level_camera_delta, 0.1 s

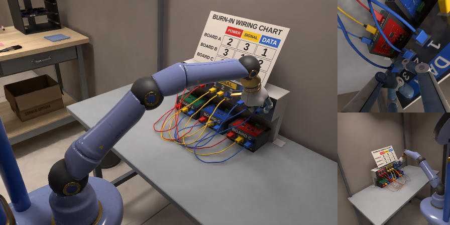R 353 537 887, 40 85 36, 59 -53 60, 22, tips 0 28 100, 15 2 141, -13 1 141. Base. Camera 1569, 1 53 85, 100 -3 0

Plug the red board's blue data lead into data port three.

R508502509500500500485t500500500i483502493m516502493 B500500500
